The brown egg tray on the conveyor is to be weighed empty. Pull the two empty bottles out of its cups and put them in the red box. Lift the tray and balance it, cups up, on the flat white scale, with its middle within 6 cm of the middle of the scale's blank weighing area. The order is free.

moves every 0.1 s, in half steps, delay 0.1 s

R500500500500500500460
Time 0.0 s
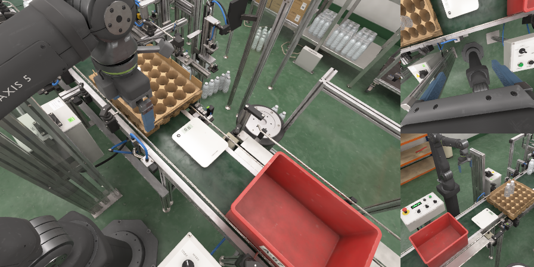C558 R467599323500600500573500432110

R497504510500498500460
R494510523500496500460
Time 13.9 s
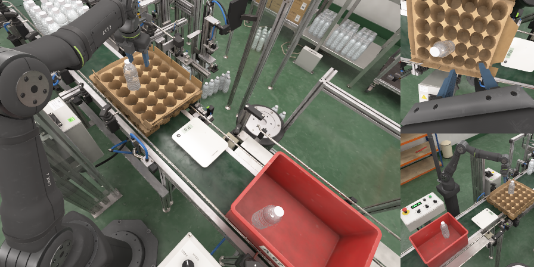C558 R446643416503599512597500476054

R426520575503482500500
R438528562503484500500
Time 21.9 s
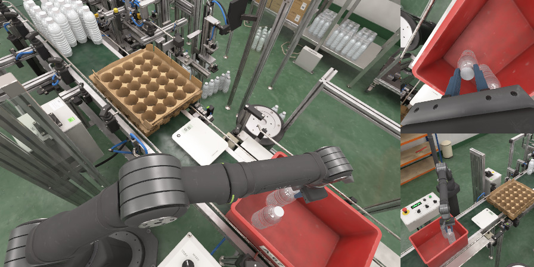C558 R590663302514599503525500403037

hold
hold
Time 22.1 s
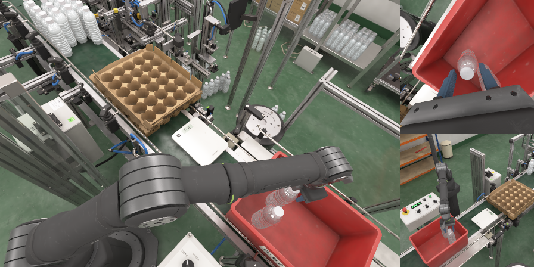C558 R590663302514599503525500403054

hold
hold
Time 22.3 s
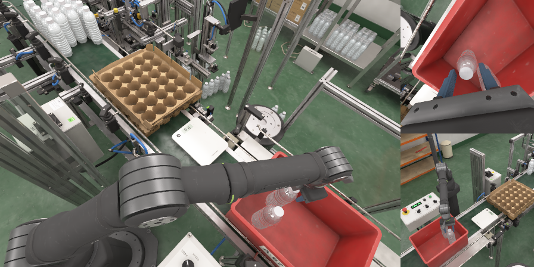C558 R590663302514599503525500403054

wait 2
R500482500
R499462502
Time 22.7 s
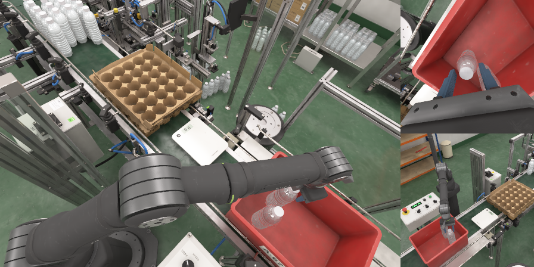C558 R590663302514599503525500403054

R491438509
R478428521500498503490
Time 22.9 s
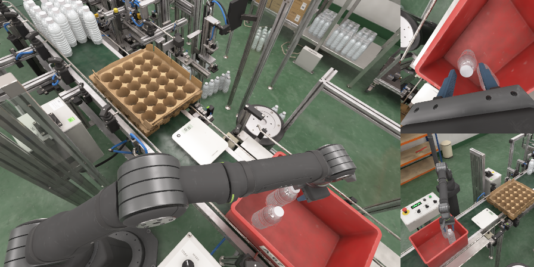C558 R590659302514599503525500403054

R453438545500494503500
R433468565499492502500
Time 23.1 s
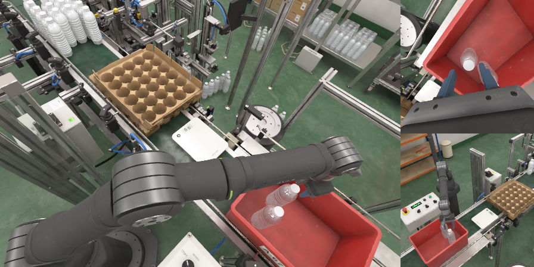C558 R587651304513599504526500403054

R420492578499490502500
R419506575500490503500
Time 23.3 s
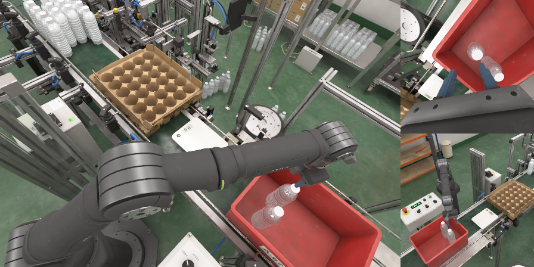C558 R580647311513599504529500404048

R421512576500490503500
R420516578498492503500
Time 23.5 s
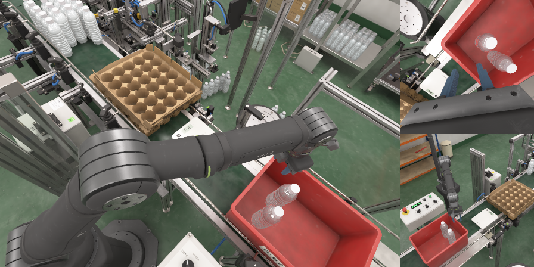C558 R572648319512599504532500405044

R421518576498492503500
R418516577500490503500
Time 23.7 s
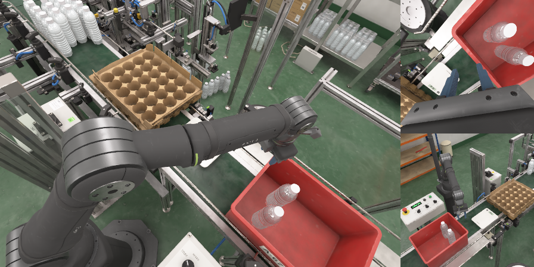C558 R563649328511599504535500406044

R419516575500490503500
R421516576500490503500
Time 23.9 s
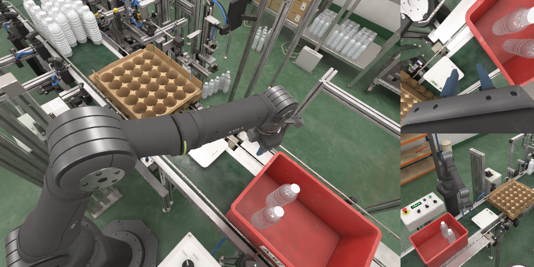C558 R555651336510599504538500408044

R420518578500490503500
R421516576499490502500
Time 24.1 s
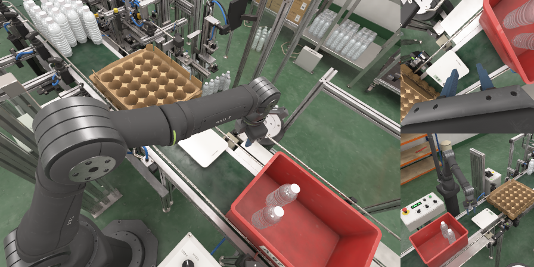C558 R546653344509599504542500409044

R418516577499492502500
R421518576499492504500
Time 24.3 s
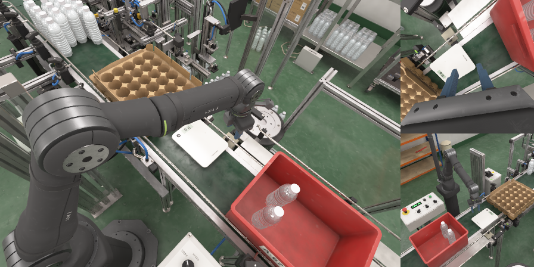C558 R537655352509600504545500411044

R420518578499490504500
R420518578499490502500
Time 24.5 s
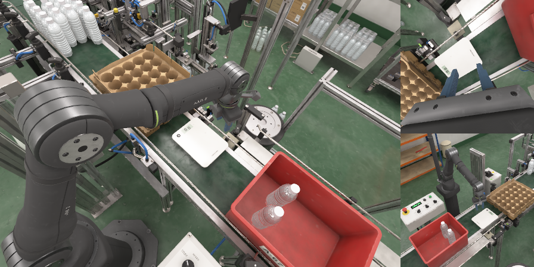C558 R529657360507600504548500412044

R417516578499490502500
R418516577500490503500
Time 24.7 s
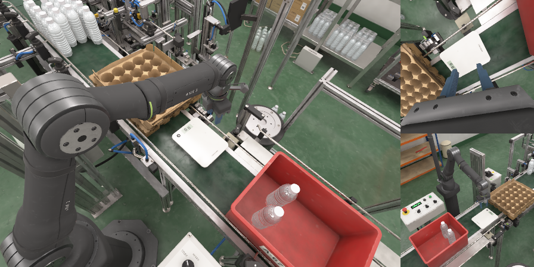C558 R520658369507600503551499414044

R421516576500492503500
R420516578500490503500
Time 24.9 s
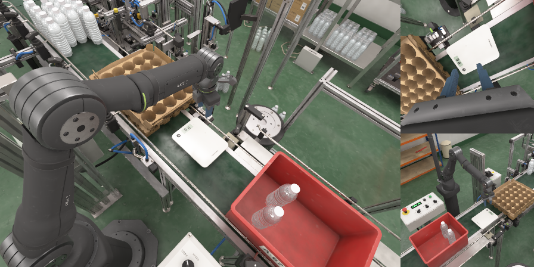C558 R512660377506600503554500416044

R420518578498490503500
R418516577499490502500
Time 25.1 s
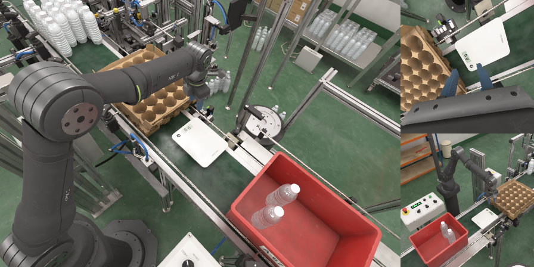C558 R503662385505600503557500418044

R421518576499492502500
R421516576500492503500
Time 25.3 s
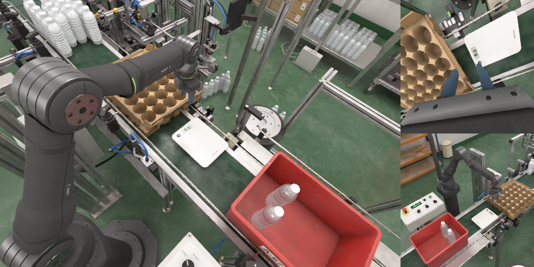C558 R494664394504600502560499420044

R421518576500490503500
R419516575499490502500
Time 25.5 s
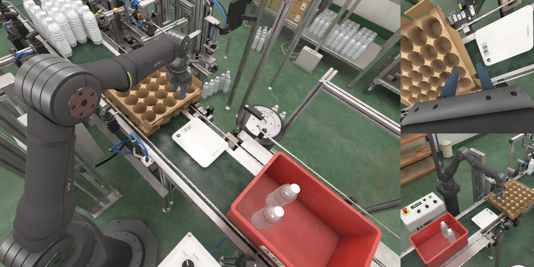C558 R486666402503600502562500422044

R420518578499490502500
R420518578499490502500
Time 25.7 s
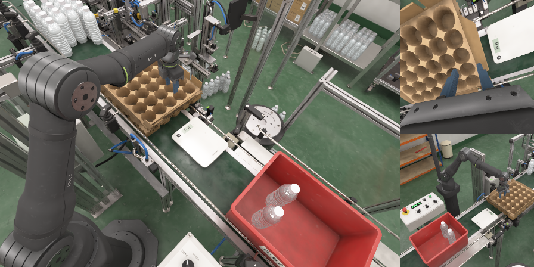C558 R477667410503600502565500424044

R422520574500492503500
R419526575500492503500
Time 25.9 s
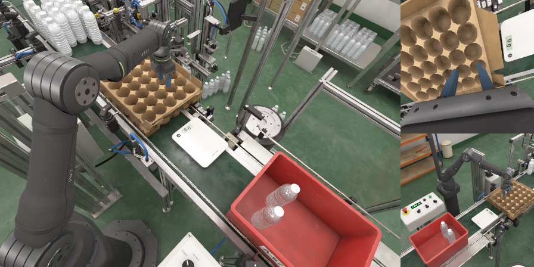C558 R469669418502600501568499426044

R427534571499490502500
R428548569499492502500
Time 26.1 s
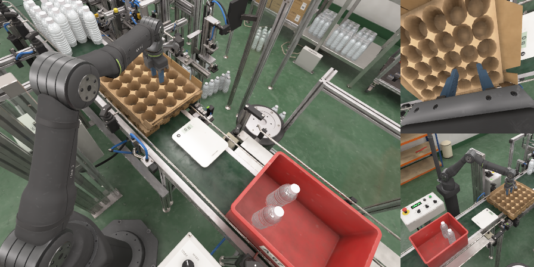C558 R460672426501600501570500428044

R444562554499494502500
R460570538
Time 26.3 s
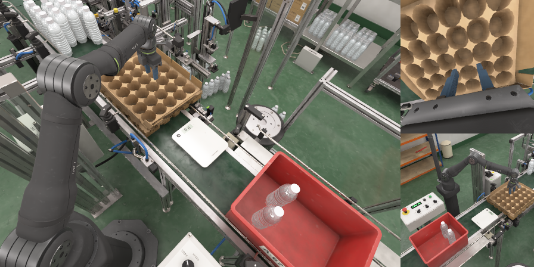C558 R452677434501600500572499431044

R478562521502496501500
R493542507502498501500
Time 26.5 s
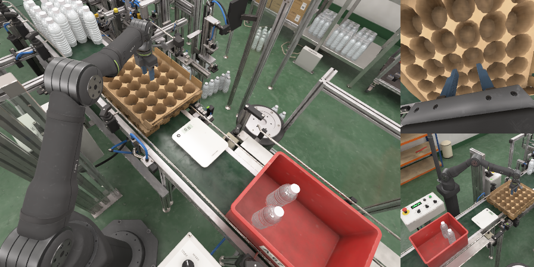C558 R448684438501600499573499432044

R499522502
hold
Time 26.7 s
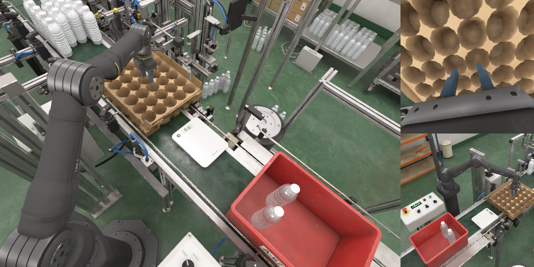C558 R447689439500600500574500433044

R500500500
hold
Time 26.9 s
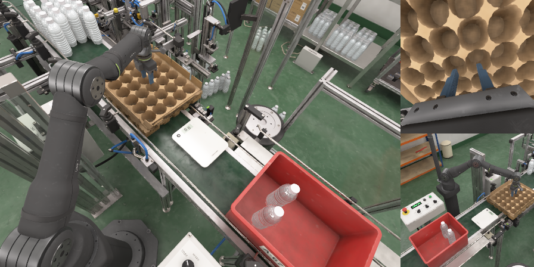C558 R447690439500600500574500432044

R500502500
R502516501
R500534503
